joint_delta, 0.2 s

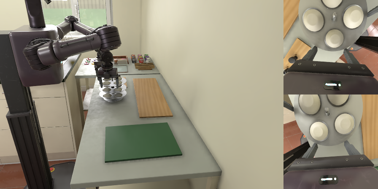R joints 105 14 -105 110 -66 5 117, 397 43 978, 7 16 -98, 93 -36 0, 91. L joints 118 64 -122 129 -67 6 87, 391 214 977, 7 -17 -98, -91 -42 0, 90. Torso joints 757. Base. Camera 237 -1154 1474, 27 87 -42, 96 -29 1

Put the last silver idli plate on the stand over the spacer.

R492500496499513490488499 L489499497499515492487499 B500500500
